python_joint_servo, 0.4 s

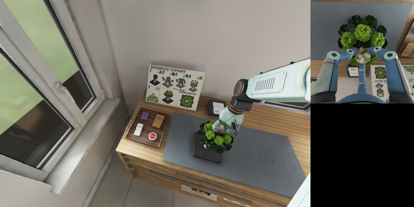R joints 0 18 114 0 44 -60, 439 1 1028, 1 0 -100, 50 87 0, 31, tips 0 -22 147, 20 12 147, -22 13 147. Torso joints 320. Base. Head 15 48. Camera 44 230 1570, 65 17 -74, 26 -97 0
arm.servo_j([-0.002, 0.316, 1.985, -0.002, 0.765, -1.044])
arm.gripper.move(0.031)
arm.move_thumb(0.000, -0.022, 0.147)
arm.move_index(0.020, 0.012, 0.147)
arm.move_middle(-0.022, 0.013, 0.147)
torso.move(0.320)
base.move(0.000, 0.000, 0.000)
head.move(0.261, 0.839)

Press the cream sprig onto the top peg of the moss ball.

arm.servo_j([-0.002, 0.322, 1.989, -0.002, 0.754, -1.044])
arm.gripper.move(0.016)
arm.move_thumb(0.000, -0.016, 0.145)
arm.move_index(0.011, 0.009, 0.144)
arm.move_middle(-0.011, 0.007, 0.143)
